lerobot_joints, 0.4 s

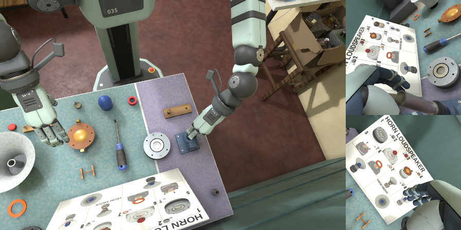R joints 165 -19 -38 116 -43 -18 3, 482 -264 312, 0 0 -100, 100 1 0, 81, tips 13 -10 103, 18 89 104, 3 89 105, -11 90 102. L joints 129 13 21 77 -12 -39 -55, 591 81 193, -3 -1 -100, -42 91 0, 39, tips 12 -13 105, 20 -65 105, 5 -65 105, -9 -33 55. Torso joints 679. Base. Camera 713 -121 807, -28 22 -93, 38 92 10
{"right_j1.pos": 164.5, "right_j2.pos": -19.4, "right_j3.pos": -38.1, "right_j4.pos": 115.6, "right_j5.pos": -43.1, "right_j6.pos": -17.6, "right_j7.pos": 2.7, "right_grip.pos": 100, "right_thumb_x.pos": 12.5, "right_thumb_y.pos": -10.3, "right_thumb_z.pos": 103.3, "right_index_x.pos": 17.8, "right_index_y.pos": 89.0, "right_index_z.pos": 104.3, "right_middle_x.pos": 3.3, "right_middle_y.pos": 89.5, "right_middle_z.pos": 105.3, "right_ring_x.pos": -10.6, "right_ring_y.pos": 89.9, "right_ring_z.pos": 102.2, "left_j1.pos": 129.3, "left_j2.pos": 12.6, "left_j3.pos": 21.1, "left_j4.pos": 76.9, "left_j5.pos": -12.5, "left_j6.pos": -39.1, "left_j7.pos": -54.5, "left_grip.pos": 49, "left_thumb_x.pos": 12.3, "left_thumb_y.pos": -13.3, "left_thumb_z.pos": 104.5, "left_index_x.pos": 19.8, "left_index_y.pos": -65.3, "left_index_z.pos": 105.4, "left_middle_x.pos": 5.5, "left_middle_y.pos": -65.2, "left_middle_z.pos": 105.0, "left_ring_x.pos": -8.5, "left_ring_y.pos": -33.5, "left_ring_z.pos": 55.2, "t1.pos": 679.5, "forward.pos": 0.0, "left.pos": 0.0, "turn_left.pos": 0.0}

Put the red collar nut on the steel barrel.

{"right_j1.pos": 164.7, "right_j2.pos": -18.2, "right_j3.pos": -38.6, "right_j4.pos": 116.5, "right_j5.pos": -44.3, "right_j6.pos": -17.3, "right_j7.pos": -1.0, "right_grip.pos": 100, "right_thumb_x.pos": 12.5, "right_thumb_y.pos": -10.2, "right_thumb_z.pos": 103.3, "right_index_x.pos": 17.8, "right_index_y.pos": 89.0, "right_index_z.pos": 104.3, "right_middle_x.pos": 3.3, "right_middle_y.pos": 89.5, "right_middle_z.pos": 105.3, "right_ring_x.pos": -10.6, "right_ring_y.pos": 89.9, "right_ring_z.pos": 102.2, "left_j1.pos": 131.3, "left_j2.pos": 12.8, "left_j3.pos": 21.4, "left_j4.pos": 76.9, "left_j5.pos": -12.3, "left_j6.pos": -40.8, "left_j7.pos": -53.5, "left_grip.pos": 53, "left_thumb_x.pos": 12.3, "left_thumb_y.pos": -11.0, "left_thumb_z.pos": 104.5, "left_index_x.pos": 19.8, "left_index_y.pos": -66.2, "left_index_z.pos": 105.4, "left_middle_x.pos": 5.5, "left_middle_y.pos": -66.1, "left_middle_z.pos": 105.0, "left_ring_x.pos": -8.5, "left_ring_y.pos": -33.5, "left_ring_z.pos": 55.3, "t1.pos": 679.5, "forward.pos": -0.2, "left.pos": 0.0, "turn_left.pos": 0.0}
